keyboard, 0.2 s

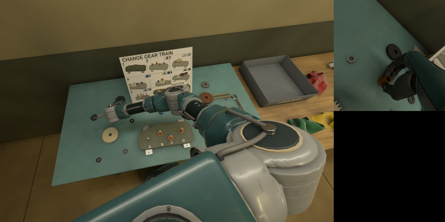R -291 738 353, 0 100 0, -27 0 96, 10, tips 16 35 123, 23 61 125, 6 59 124, -10 40 61, -21 39 55. Base. Camera 1616, 0 90 44, 100 0 0

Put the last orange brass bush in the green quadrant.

> x10 thumb 0 -1 1 index 1 2 1 middle 0 1 1 ring 0 0 -2 little -1 0 -2
